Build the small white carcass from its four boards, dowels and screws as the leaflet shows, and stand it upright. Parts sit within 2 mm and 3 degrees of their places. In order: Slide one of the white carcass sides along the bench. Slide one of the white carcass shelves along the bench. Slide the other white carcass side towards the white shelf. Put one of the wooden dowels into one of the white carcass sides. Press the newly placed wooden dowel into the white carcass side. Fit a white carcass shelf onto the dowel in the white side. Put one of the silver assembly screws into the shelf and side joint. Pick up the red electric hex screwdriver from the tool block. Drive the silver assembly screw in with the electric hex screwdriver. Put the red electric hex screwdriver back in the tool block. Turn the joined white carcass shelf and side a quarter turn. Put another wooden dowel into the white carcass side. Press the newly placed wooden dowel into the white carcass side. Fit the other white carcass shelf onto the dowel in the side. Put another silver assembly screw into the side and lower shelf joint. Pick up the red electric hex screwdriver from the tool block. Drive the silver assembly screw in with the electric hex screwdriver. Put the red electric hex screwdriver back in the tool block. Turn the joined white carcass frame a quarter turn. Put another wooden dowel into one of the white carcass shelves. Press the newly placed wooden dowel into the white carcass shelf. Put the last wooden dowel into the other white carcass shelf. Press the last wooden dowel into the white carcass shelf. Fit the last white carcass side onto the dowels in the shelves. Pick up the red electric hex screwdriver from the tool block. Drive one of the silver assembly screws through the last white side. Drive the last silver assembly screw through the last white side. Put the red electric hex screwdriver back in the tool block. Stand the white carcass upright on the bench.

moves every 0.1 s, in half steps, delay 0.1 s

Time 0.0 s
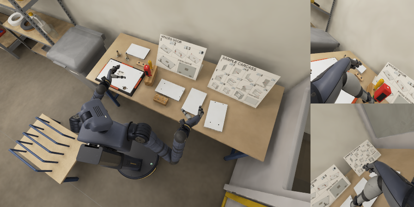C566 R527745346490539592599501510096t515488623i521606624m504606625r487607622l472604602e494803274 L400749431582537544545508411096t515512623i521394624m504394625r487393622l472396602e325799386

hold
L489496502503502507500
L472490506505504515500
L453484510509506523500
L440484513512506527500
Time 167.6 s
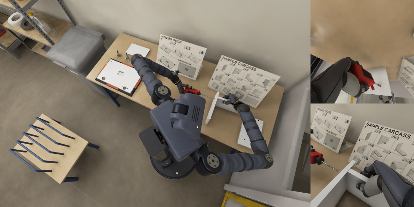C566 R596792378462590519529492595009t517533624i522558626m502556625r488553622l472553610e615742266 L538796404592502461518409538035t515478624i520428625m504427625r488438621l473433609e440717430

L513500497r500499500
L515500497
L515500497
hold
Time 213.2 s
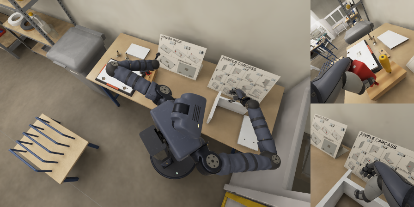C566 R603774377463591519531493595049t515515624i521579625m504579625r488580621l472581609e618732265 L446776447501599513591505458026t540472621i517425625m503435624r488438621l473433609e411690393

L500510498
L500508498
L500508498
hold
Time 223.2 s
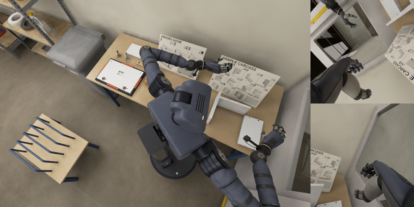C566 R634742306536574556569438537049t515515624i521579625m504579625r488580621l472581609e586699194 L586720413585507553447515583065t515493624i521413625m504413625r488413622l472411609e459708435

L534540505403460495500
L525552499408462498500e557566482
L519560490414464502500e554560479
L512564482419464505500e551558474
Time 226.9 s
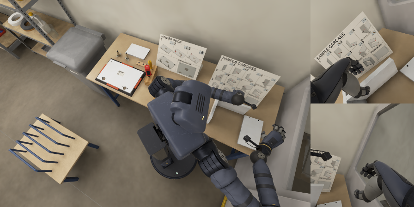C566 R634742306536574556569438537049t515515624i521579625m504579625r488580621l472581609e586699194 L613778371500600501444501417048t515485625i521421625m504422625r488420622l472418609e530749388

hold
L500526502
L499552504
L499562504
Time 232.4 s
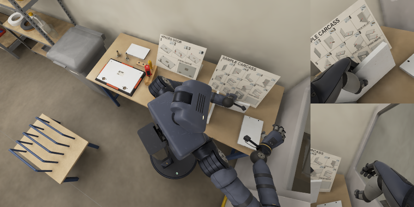C566 R634742306536574556569438537049t515515624i521579625m504579625r488580621l472581609e586699194 L609795374514599495444504418009t517467624i522441625m504444625r487446621l472446610e516757391

L459470520485498468500
L457474519485500468500e414504538
L456478521485500468500e412500536
L456480523483500468500e408498529
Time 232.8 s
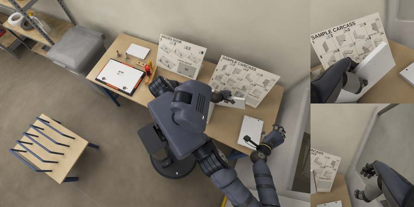C566 R634742306536574556569438537049t515515624i521579625m504579625r488580621l472581609e586699194 L602788377537591484445508417009t517467624i522441625m504444625r487446621l472446610e498759399

L454484523483500468500e405494524
L452488522485500468500e404490518
L452492524485500468500e406486510
L452494524483500468500e408486500
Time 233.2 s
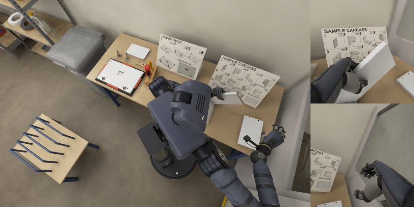C566 R634742306536574556569438537049t515515624i521579625m504579625r488580621l472581609e586699194 L593784382559576473448511416009t517467624i522442625m504444625r487446621l472446610e477758404

L452498524483500468500e410490489
L454502525485500468500e414494471
L454504523485500466500e419504447
L454506521483500466500t504455474i498526487m501515492r501506498
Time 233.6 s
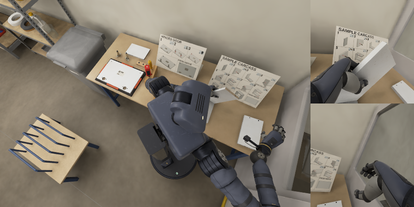C566 R634742307536574556569438537049t515515624i521579625m504579625r488580621l472581609e586699194 L583782387576555465450513414009t517467624i522442625m504444625r487446621l472446610e456756402

L457508519483500468500
L459510520484500470500
L459516520486500470500m500515491r502508497
L460518516488498473500
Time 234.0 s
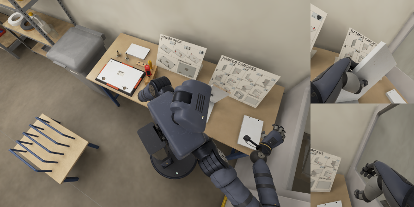C566 R634742307536574556569438537049t515515624i521579625m504579625r488580621l472581609e586699194 L574784391586530459454515413009t515467624i520442625m505444626r487446622l472446610e444762376

L464516513487498475500
L473514512489500477500
L477512511492500482500e519506478
L484508509493500486500e509502498
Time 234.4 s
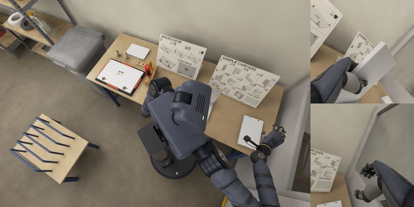C566 R634742306536574556569438537049t515515624i521579625m504579625r488580621l472581609e586699194 L566787394590509458457515411009t515467624i520442625m500444625r488446622l472446610e449766351

L489506506494500490500e503502505
hold
hold
hold
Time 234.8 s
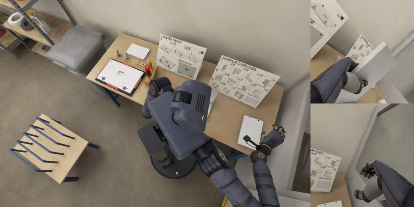C566 R634742306536574556569438537049t515515624i521579625m504579625r488580621l472581609e586699194 L563788396591500458459516410009t515467624i520442625m501445625r488446622l472446610e451767351

hold
L500498500500500500500
Lt504455474m504515492
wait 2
L500500500t502470488i500516493m504510495r500504498
Lt500495499i500503499m501502499r500501500
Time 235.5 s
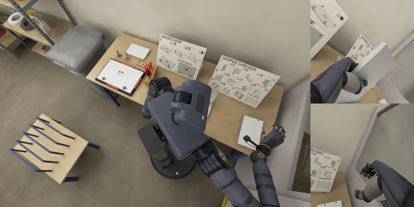C566 R634742307536574556569438537049t515515624i521579625m504579625r488580621l472581609e586699194 L563788396591501458459516410009t515467624i520442625m501445625r488447622l472446610e451767350

Lt500501500i500499500m499499500r500499500l500499500
L500500500t500502499i500497500m499498500r500497500l500497500
Lt500502499i500496500m499497500r500496500l500495500
Lt500504500i500494500m499492500r500491500l500492500
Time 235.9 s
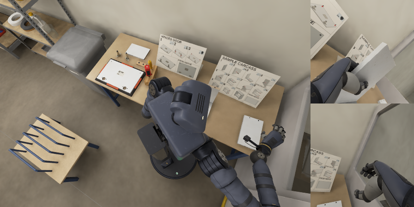C566 R634742306536574556569438537049t515515624i521579625m504579625r488580621l472581609e586699194 L563788396591500458459516410015t515471624i520439625m501442625r487445622l472444610e451767351

Lt500511500i500486500m499485499r499483500l501486500
Lt500515501i501483501m500485500r500482500l499481500
Lt500511500i501488500m502487500r500488500l499483500
Lr501493500l500489499
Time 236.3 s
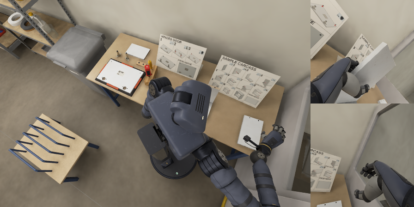C566 R634742306536574556569438537049t515515624i521579625m504579625r488580621l472581609e586699194 L563788396591501458459516410043t515483624i520423626m500426625r487427622l472426610e451767351

Lt500501500r501495500
Lm502499500
L496500501
L489502506
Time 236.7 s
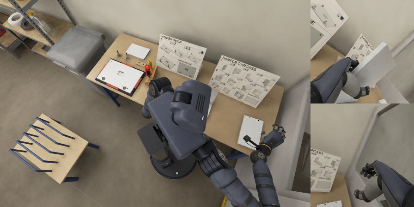C566 R634742306536574556569438537049t515515624i521579625m504579625r488580621l472581609e586699194 L563788396591501458459516410049t515486624i521421625m503421625r488421622l472418609e451767351

L479502510e480492516
L468502515e468488526
L457500519e461484528
L447498525
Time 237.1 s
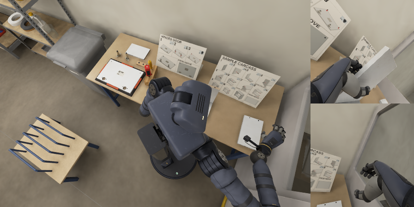C566 R634742306536574556569438537049t515515624i521579625m504579625r488580621l472581609e586699194 L558789399591501458459516410049t515485624i521421625m503421625r488421622l472418609e447765354

L443500528
L443500526
L457498519
L477500511
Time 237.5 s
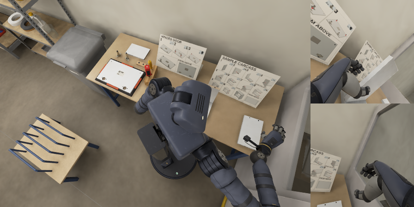C566 R634742306536574556569438537049t515515624i521579625m504579625r488580621l472581609e586699194 L546789404591501458459516410049t515485624i521421625m503421625r488421622l472418609e438761357

hold
L500500500
hold
L502496502503500503500
L504488511511498506500
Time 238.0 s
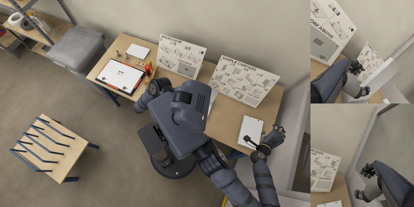C566 R634742306536574556569438537049t515515624i521579625m504579625r488580621l472581609e586699194 L544788405591501458459516410049t515485624i521421625m503421625r488421622l472418609e437760358

L506480518519496508500
L507474524526496512500
L510472527528496514500
L512470527530498515500
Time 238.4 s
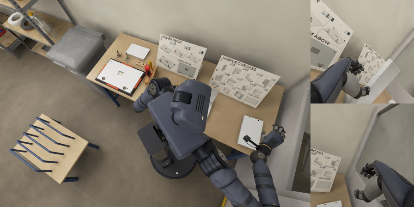C566 R634742306536574556569438537049t515515624i521579625m504579625r488580621l472581609e586699194 L545785409591512461459525412049t515485624i521421625m503421625r488421622l472418609e435759360

L515470526530498515500
L517470526529498517500
L519470525529498517500
L520470521529498517500
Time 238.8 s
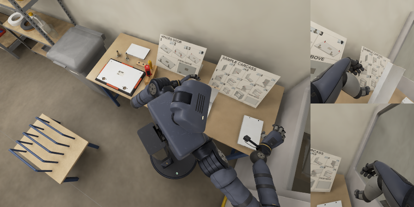C566 R634742306536574556569438537049t515515624i521579625m504579625r488580621l472581609e586699194 L548779415589531467457539419049t515485624i521421625m503421625r488421622l472418609e432756369

L523470517529500517500
L525472516531500517500
L526472512529500517500
L530472504529500517500
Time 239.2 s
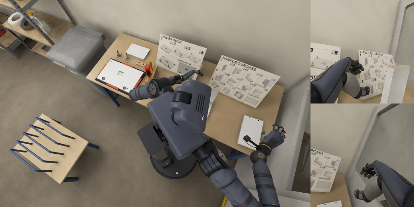C566 R634742306536574556569438537049t515515624i521579625m504579625r488580621l472581609e586699194 L553774419584549477451550429049t515485624i521421625m503421625r488421622l472418609e430751382

L533470499529502517500
L534468495530502515500e517438602
L537466492530502515500e528430604
L537464492530502515500
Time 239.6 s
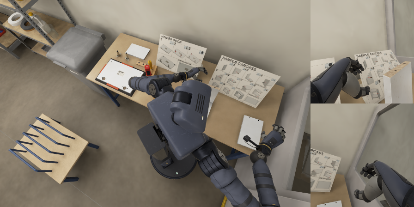C566 R634742306536574556569438537049t515515624i521579625m504579625r488580621l472581609e586699194 L560768420577563489444558442049t515485624i521421625m503421625r488421622l472418609e431739402

L534466493527502516500
L529470496523504515500
L522476501518504512500
L510486500
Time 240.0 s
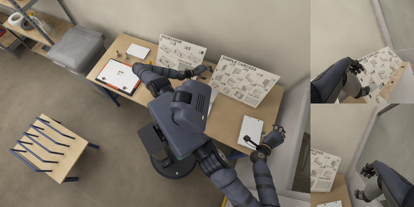C566 R634742306536574556569438537049t515515624i521579625m504579625r488580621l472581609e586699194 L567761419569573501436562455049t515485624i521421625m504421625r488421622l472418609e441726420

L502496500502500500500
hold
hold
B499500501
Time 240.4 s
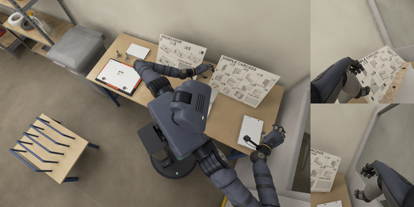C566 R634742307536574556569438537049t515515624i521579625m504579625r488580621l472581609e586699194 L568759419567574504434562458049t515485624i521421625m503421625r488421622l472418609e443724423

B497500508
B493500518
B489500529
R496498501 L494498499 B485499539
